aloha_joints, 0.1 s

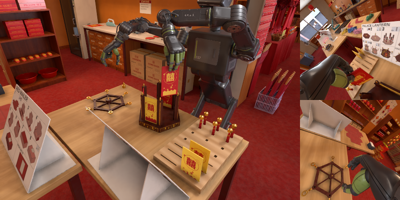R joints 126 66 -117 101 71 -76 67, 522 -400 244, 1 1 -100, 86 -51 0, 52, tips 15 13 124, 24 81 126, 6 80 125, -10 40 66, -21 39 59. L joints 127 1 -111 70 98 -108 121, 520 48 327, 2 4 -100, -43 -90 -4, 0, tips 16 -39 124, 22 -52 125, 4 -54 125, -10 -40 66, -22 -39 60. Torso joints 408. Base. Camera 1169 530 626, -63 -59 -50, -68 73 0
[2.213, 0.019, -1.936, 1.230, 1.707, -1.891, 2.112, 0.00, 0.016, -0.039, 0.124, 0.022, -0.052, 0.125, 0.004, -0.054, 0.125, -0.010, -0.040, 0.066, -0.022, -0.039, 0.060, 2.199, 1.145, -2.043, 1.770, 1.246, -1.335, 1.161, 0.54, 0.015, 0.013, 0.124, 0.024, 0.081, 0.126, 0.006, 0.080, 0.125, -0.010, 0.040, 0.066, -0.021, 0.039, 0.059, 0.408, 0.000, 0.000, 0.000]

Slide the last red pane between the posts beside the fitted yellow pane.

[2.190, -0.023, -1.916, 1.224, 1.750, -1.956, 2.252, 0.00, 0.016, -0.059, 0.116, 0.020, -0.041, 0.120, 0.004, -0.048, 0.122, -0.010, -0.040, 0.065, -0.021, -0.039, 0.060, 2.198, 1.143, -2.042, 1.770, 1.246, -1.336, 1.164, 0.54, 0.015, 0.013, 0.124, 0.024, 0.081, 0.126, 0.006, 0.081, 0.125, -0.010, 0.040, 0.066, -0.021, 0.039, 0.059, 0.408, 0.000, 0.000, 0.000]
